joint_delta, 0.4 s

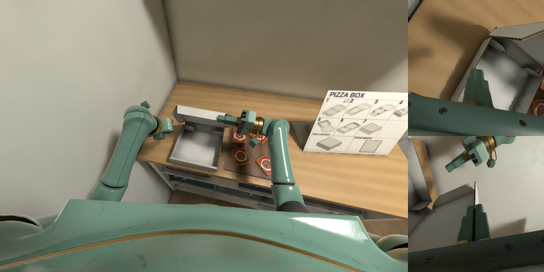R joints 14 1 0 91 117 -95 -149, 451 -42 1102, 19 98 0, -17 3 99, 2. L joints 10 13 -15 119 53 -114 71, 439 178 1019, 46 -16 -87, 13 -96 24, 0. Torso joints 488. Base. Camera 96 4 1513, 55 3 -83, 5 -100 0

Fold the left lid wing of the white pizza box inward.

R500500500501500500500498 L446492404505370579476500 B500500500
